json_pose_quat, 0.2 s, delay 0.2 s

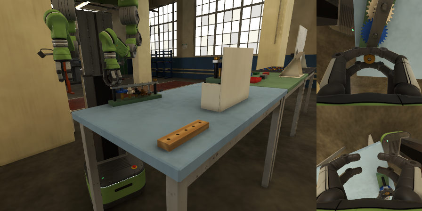R 422 -268 1021, 0 1 -100, -99 12 0, 35, tips 18 -26 130, 18 25 131, -18 25 131, -18 -25 131. L 364 -41 968, 0 0 -100, 95 31 0, 0, tips 19 6 130, 18 -5 130, -18 -4 130, -18 5 130. Base. Camera 1320 -308 1118, -83 48 -27, 51 86 -3
{"right": {"position": [0.422, -0.268, 1.021], "rotation": [0.002, -0.663, 0.749, 0.004], "gripper": 0.035, "thumb": [0.018, -0.026, 0.130], "index": [0.018, 0.025, 0.131], "middle": [-0.018, 0.025, 0.131], "ring": [-0.018, -0.025, 0.131]}, "left": {"position": [0.364, -0.041, 0.968], "rotation": [0.001, -0.588, -0.809, 0.000], "gripper": 0.000, "thumb": [0.019, 0.006, 0.130], "index": [0.018, -0.005, 0.130], "middle": [-0.018, -0.004, 0.130], "ring": [-0.018, 0.005, 0.130]}, "base": [0.000, 0.000, 0.000]}

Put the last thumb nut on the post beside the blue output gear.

{"right": {"rotation": [0.001, -0.663, 0.749, 0.003], "index": [0.018, 0.025, 0.130], "middle": [-0.018, 0.026, 0.131]}, "left": {"position": [0.364, -0.042, 0.969], "rotation": [0.000, -0.783, -0.622, -0.001], "thumb": [0.019, -0.004, 0.123], "index": [0.018, 0.010, 0.120], "middle": [-0.018, 0.010, 0.120], "ring": [-0.018, -0.010, 0.120]}}
